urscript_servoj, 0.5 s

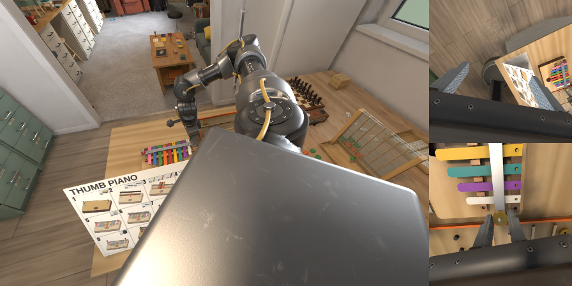R joints 77 72 -104 106 -65 -11 -106, 387 -493 869, 0 0 -100, 75 -66 0, 26. L joints 128 -11 -143 43 -83 68 129, 624 108 1280, 0 0 -100, 0 -100 0, 110. Torso joints 809. Head -66 52. Camera 80 -69 1498, 25 -56 -79, -91 -41 0
servoj([1.3433, 1.2531, -1.8173, 1.8584, -1.1429, -0.1937, -1.8436]) # right
rq_move(196) # right
servoj([2.2257, -0.1957, -2.5031, 0.7481, -1.4567, 1.1811, 2.2476]) # left
rq_move(0) # left
set_torso([0.809])
set_head([-1.1529, 0.9064])

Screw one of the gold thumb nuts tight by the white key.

servoj([1.3217, 1.2491, -1.7963, 1.8489, -1.1436, -0.1962, -1.4875]) # right
rq_move(204) # right
servoj([2.2222, -0.1955, -2.4999, 0.7463, -1.4574, 1.1765, 2.2481]) # left
set_torso([0.810])
set_head([-1.1510, 0.9063])
